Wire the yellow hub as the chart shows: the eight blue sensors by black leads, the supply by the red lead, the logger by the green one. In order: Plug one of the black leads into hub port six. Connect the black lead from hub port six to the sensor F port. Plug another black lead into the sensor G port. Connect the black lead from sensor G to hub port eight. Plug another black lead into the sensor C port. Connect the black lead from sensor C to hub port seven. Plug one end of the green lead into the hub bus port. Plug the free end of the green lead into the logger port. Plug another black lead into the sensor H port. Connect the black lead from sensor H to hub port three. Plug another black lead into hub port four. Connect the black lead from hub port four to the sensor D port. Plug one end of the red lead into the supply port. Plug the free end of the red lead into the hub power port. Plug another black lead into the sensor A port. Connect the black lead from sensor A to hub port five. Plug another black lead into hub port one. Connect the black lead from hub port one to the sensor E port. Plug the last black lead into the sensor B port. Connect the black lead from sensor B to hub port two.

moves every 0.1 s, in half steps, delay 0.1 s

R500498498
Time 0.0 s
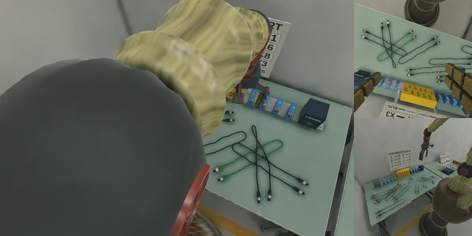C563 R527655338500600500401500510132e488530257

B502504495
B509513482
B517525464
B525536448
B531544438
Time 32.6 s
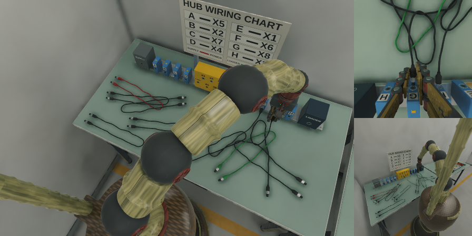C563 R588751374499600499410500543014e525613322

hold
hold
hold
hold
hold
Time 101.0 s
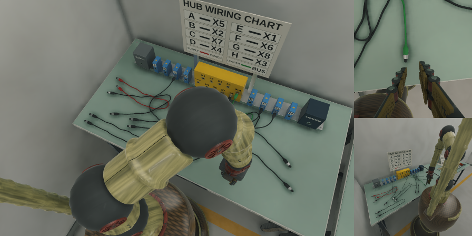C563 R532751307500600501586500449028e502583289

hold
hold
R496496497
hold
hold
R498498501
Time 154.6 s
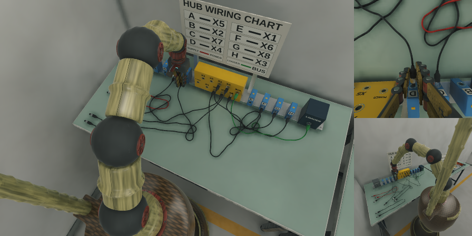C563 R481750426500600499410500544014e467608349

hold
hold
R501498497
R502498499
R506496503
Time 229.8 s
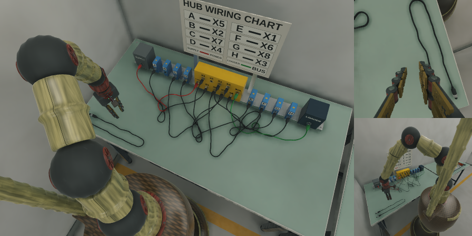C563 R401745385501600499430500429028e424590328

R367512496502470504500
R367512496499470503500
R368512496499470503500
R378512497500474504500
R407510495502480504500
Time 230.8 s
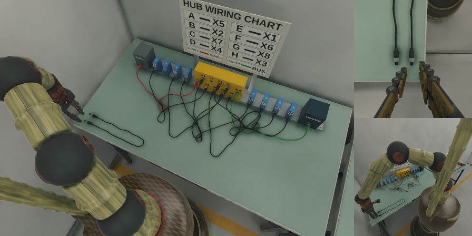C563 R352750384500600499460499408028e398603328

R501500497500500500500
R506504494
R516510492500504500500
R529522487500506500500
R535532486502508499500
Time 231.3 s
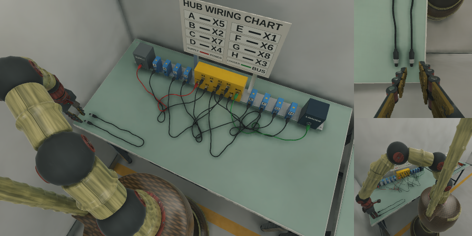C563 R353752383500600499460499409028e398603328

R531542486502506499500
R519542492
R510538493500502500500
R503524496
R501510497
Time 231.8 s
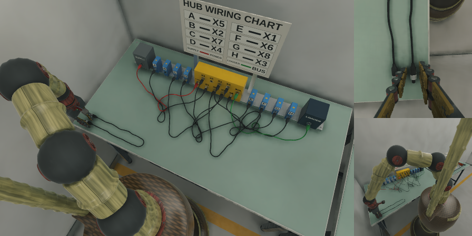C563 R360763381500600499456499410028e398608331

hold
hold
hold
hold
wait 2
R503494496
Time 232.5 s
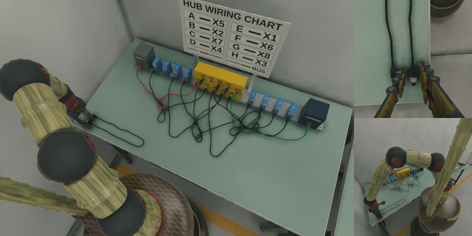C563 R360764381500600500455500411028e398609331

hold
hold
hold
R501498497500500500480
hold
R501496497
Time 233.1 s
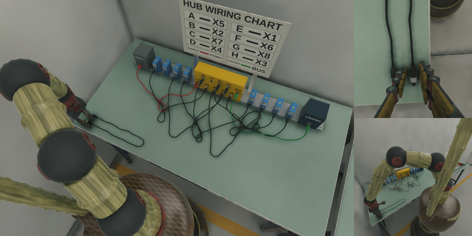C563 R360764381500600500455500411028e398609331

hold
hold
hold
hold
hold
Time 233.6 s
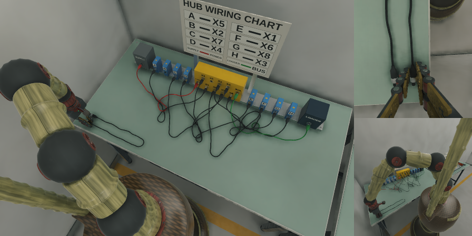C563 R360764381500600499455500411014e398609331

R501492497
R501476497
R507454501
R529432512500508500500
R555424527500520500500
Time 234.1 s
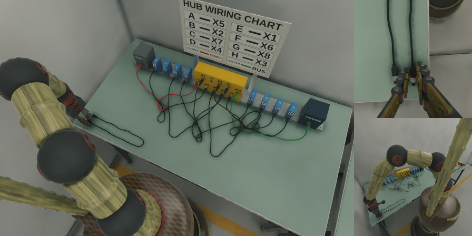C563 R360760381500600500455500410014e399606330

R584440546500538500500
R601464557499552498500
R608482562499560498500
R609486564499562498500
R610486561502560499500
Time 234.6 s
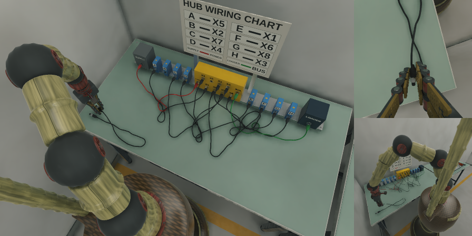C563 R378748391499600499431499427014e414598333

R610482561502560499500
R612482561501560497500
R613484562501560497500
R611486563501560497500
R610484561501560497500
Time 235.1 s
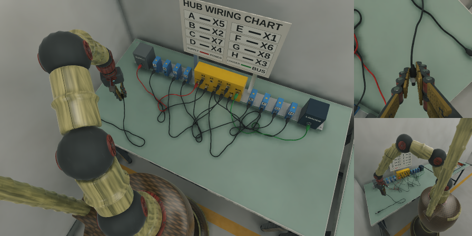C563 R409745410499600499402499479014e429598340

R608484562501560497500
R610486561502560499500
R611486563502556499500
R608494562502548499500
R593520559501528497500
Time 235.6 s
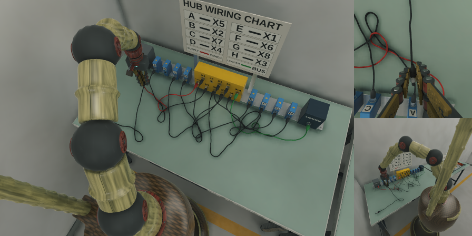C563 R438742427499600500405499531014e445602347

R571544553501512497500
R542552536
R518540520
R503520505
hold
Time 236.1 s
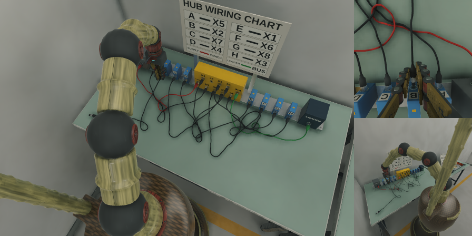C563 R454752439500600499410500544014e453615357

R500496496
hold
hold
hold
hold
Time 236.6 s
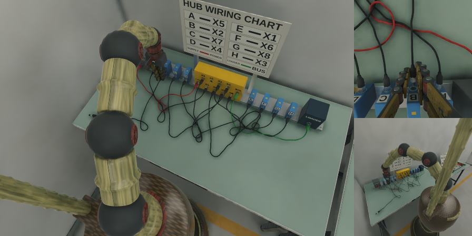C563 R454752439500600500410500544014e453615357

R500498496
hold
hold
hold
R502496499
R505494502
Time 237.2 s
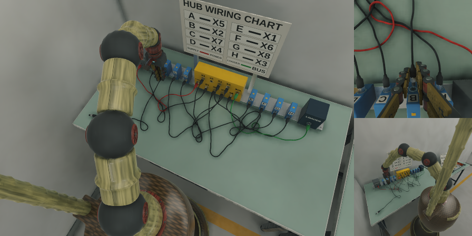C563 R454753439500600500410500544014e452616357

R506494503
R508494507503498501500
R506494508
R506494508
R506494508
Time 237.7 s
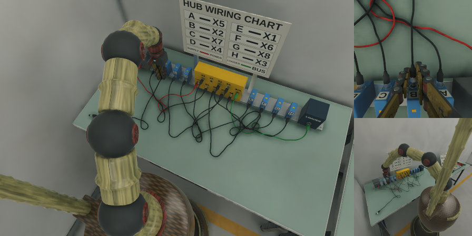C563 R455752441500600501410500543014e453616357

R507494510
R507494512
R508492514
R508492514
R509490518
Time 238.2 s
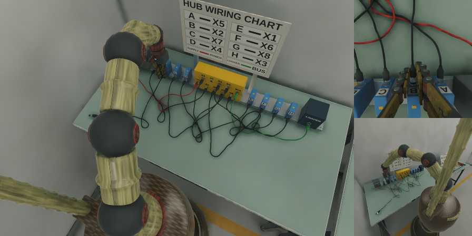C563 R456752443500600499410500543014e454618359

R510490519
R511490521
R511490521
R501496497502500499500
R501494497
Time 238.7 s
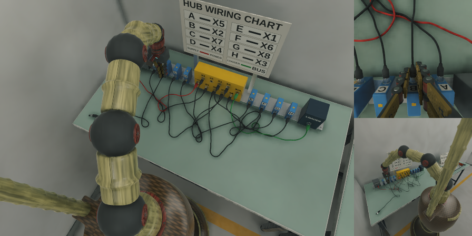C563 R456752444499600498410500543014e455621360

hold
hold
hold
hold
R500490496504500498500
R499490494
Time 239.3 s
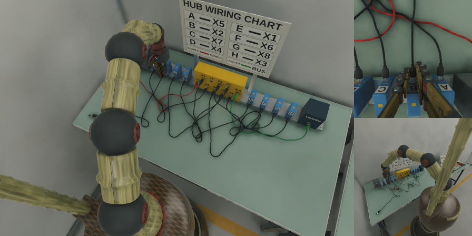C563 R456752444499600499410500543014e454619359

hold
R499490494
hold
hold
R500494496
hold
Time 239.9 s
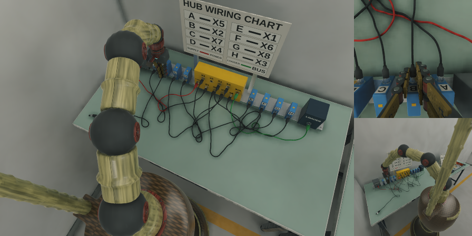C563 R456753444500600500410500543014e454618359

hold
hold
R501496497
hold
hold
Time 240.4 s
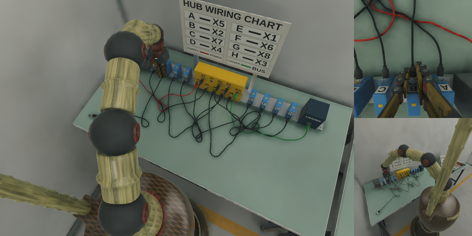C563 R456753444500600500410500543014e454618359

hold
R501496497500500500514
hold
hold
hold
hold
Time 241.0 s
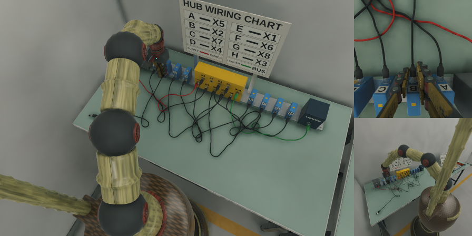C563 R456753444500600500410500543021e454619359

hold
R500490496
R497470490
R489448483
R465436464503492501500
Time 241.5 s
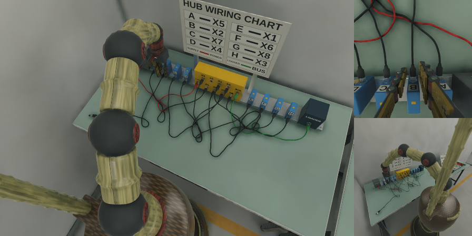C563 R456751443500600500410500543028e454617358

R437444445500478500500
R407468436500456500500
R389494437499438498500
R381512439497428499500
R380512442498426501500
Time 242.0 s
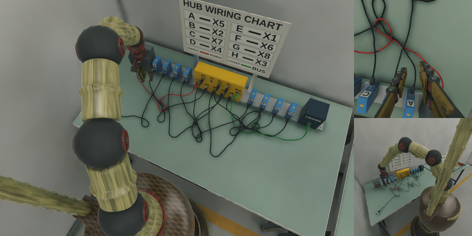C563 R435741430501600501400501509028e444603349

R382512441498428501500
R383510438500428500500
R382510436498428501500
R381508439499428503500
R381512439499428503500
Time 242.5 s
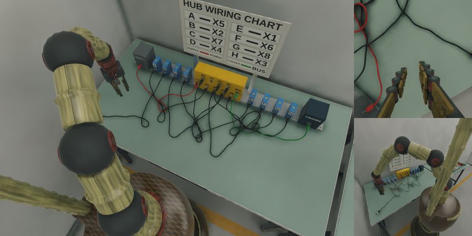C563 R404745415501600501415501447028e427601343

R381514439501426502500
R380510442500426500500
R382508441498428501500
R385510441498430501500
R394510446499436503500
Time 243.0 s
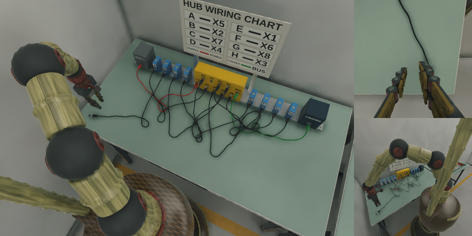C563 R373749400501600501466501406028e410602336

R418506457499452503500
R448502471499472503500
R476498485501488502500
hold
R501496497
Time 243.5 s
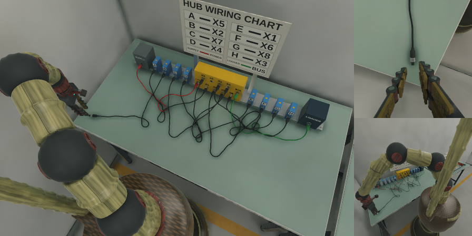C563 R357751392501600501496501400028e400605332

hold
hold
hold
R510502497
R519508497498502501500
R531520495498506501500
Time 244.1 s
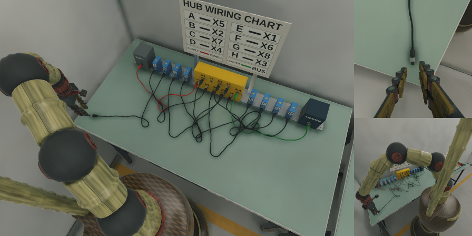C563 R357751392500600501496501400028e400605332

R537528496498508501500
R533540494500506500500
R523544497500504500500
R512538496
R504524498
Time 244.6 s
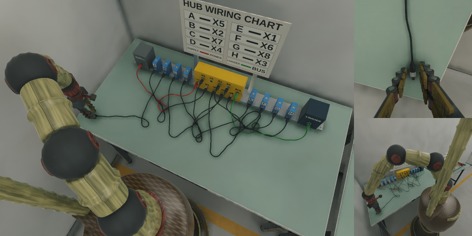C563 R365761391500600499491499400028e402609335

R501510497
hold
hold
hold
hold
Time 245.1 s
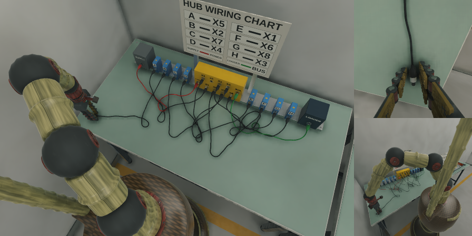C563 R365764391500600500491500400028e402611337

hold
hold
R503494496
hold
hold
hold
R501496497500500500480
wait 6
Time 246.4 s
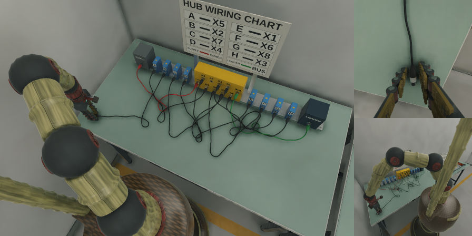C563 R365764391500600500491500400028e402611337

hold
hold
hold
hold
hold
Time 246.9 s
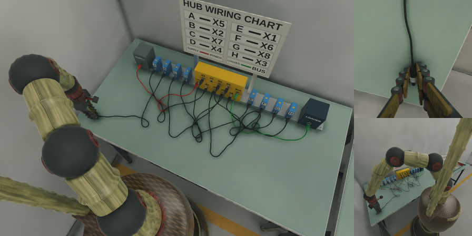C563 R365764391500600500491500400014e402611337

R501494497
R501476497
R505454497
R530428500500504500500
R560418502500510500500
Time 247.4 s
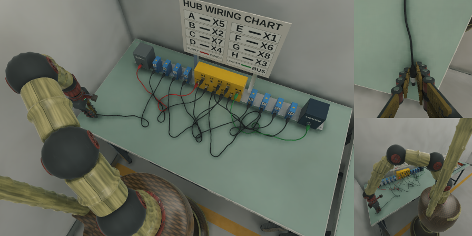C563 R365760391500600500491500400014e403608335

R595430508500526500500
R618452509499540498500
R628470511497552499500
R628472511499556498500
R630474510499558498500
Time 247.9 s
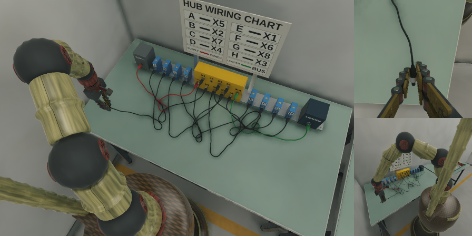C563 R389745394499600500465500406014e419595332

R629472508501558497500
R630472510498558496500
R628472511498556496500
R629472513499556498500
R630472510501558497500
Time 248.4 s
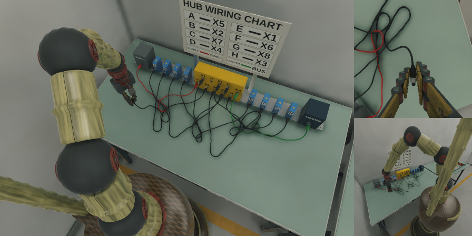C563 R425738397499600500421499439014e437588331

R630472510501558497500
R630470510501558497500
R631472512499558498500
R631472512499556498500
R628472511499556498500
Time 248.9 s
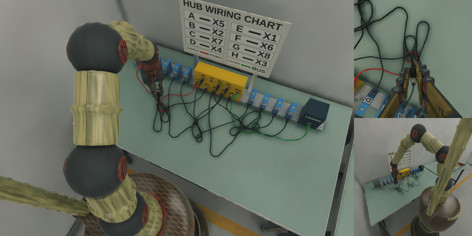C563 R455732400499600500402499481014e454584329

R628472511499558498500
R631472512498558496500
R630474510498554496500
R629474513501544497500
R627486514501530497500
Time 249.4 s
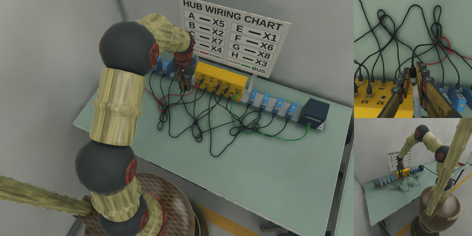C563 R492725404499600499406499534014e469585328

R610518518501516497500
R585552523
R548564522
R520552516
R503526505
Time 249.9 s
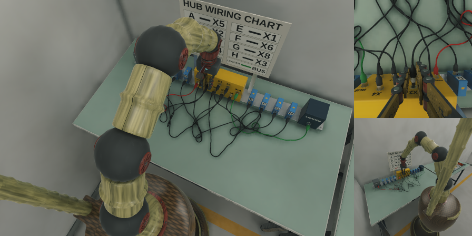C563 R514734410499600499410500544014e482594335

R499506498
hold
hold
hold
hold
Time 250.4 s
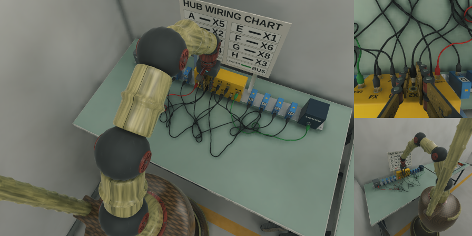C563 R514736410500600500410500543014e483597337

hold
R501498497
R501498497
hold
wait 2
R504496500
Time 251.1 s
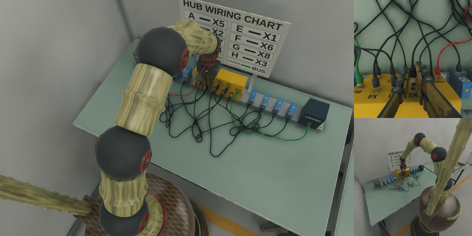C563 R514737411500600500410500543014e483597337

R506494503
R508494507
R506494508
R506494508
R506496508
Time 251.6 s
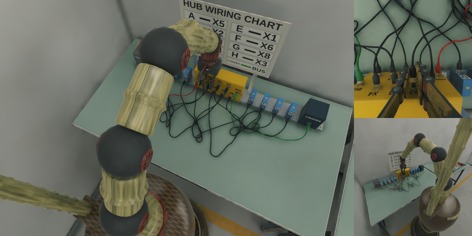C563 R515737412500600500410500543014e483598338

R507496510
R508494511
R509494513
R510492515
R511492517
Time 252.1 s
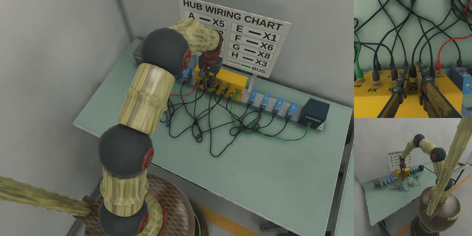C563 R516736414500600499410500543014e484600339

R513492520
R512492518
R501496497500500500500
R501494497504500498500
hold
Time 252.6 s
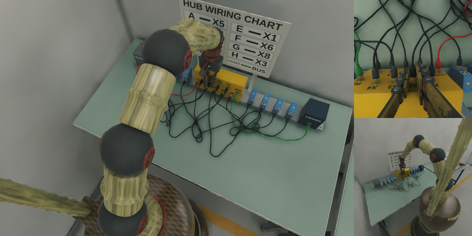C563 R516736415499600497410500543014e485601341

hold
hold
hold
R500492496504500498500
R499492494
hold
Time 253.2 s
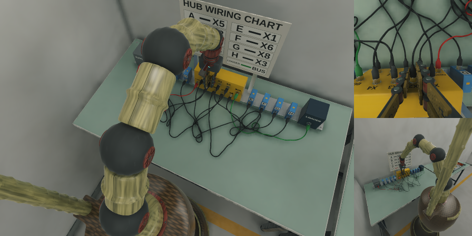C563 R516736415500600499410500543014e484600339

hold
R500496496
hold
hold
hold
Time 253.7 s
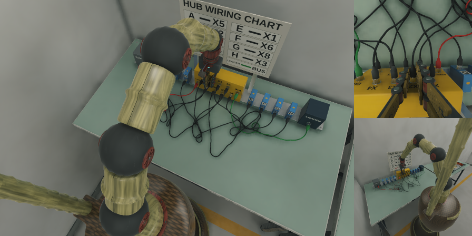C563 R516737415500600500410500543014e484599339

R501496497
hold
hold
hold
R501498497500500500514
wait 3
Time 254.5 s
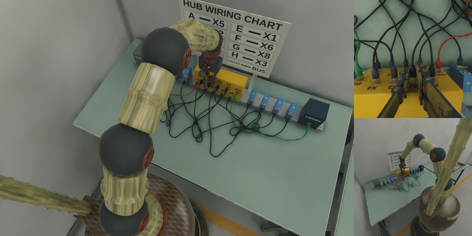C563 R516737415500600500410500543014e484599339

hold
hold
R500490496
R498470492
R496444484
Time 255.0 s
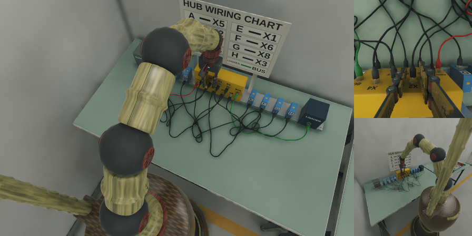C563 R516737415500600500410500543028e484599339

R490414473
R485396458
R480386445
R478388430
R478392421
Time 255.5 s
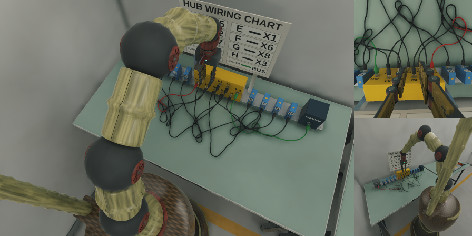C563 R512713406501600501410500543028e479584327

R479396418
R480400416
R479400414
R478400412497500504500
R477398415
